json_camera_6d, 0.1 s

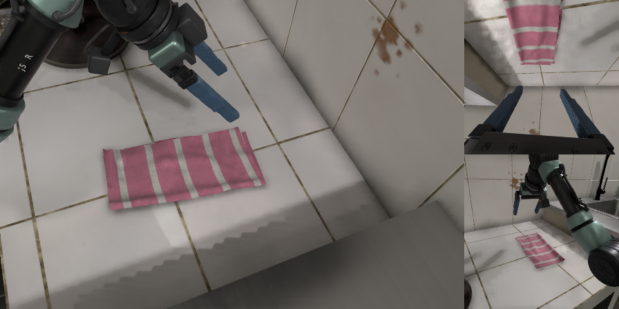R -12 -91 563, 53 39 76, -19 -81 55, 79. Camera 559, 9 -56 -83
{"arm": {"position": [-0.012, -0.091, 0.563], "rotation": [-0.828, 0.435, 0.352, -0.192, -0.812, 0.551], "gripper": 0.079}}

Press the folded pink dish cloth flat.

{"arm": {"position": [-0.027, -0.105, 0.537], "rotation": [-0.801, 0.461, 0.382, -0.216, -0.818, 0.534], "gripper": 0.080}}
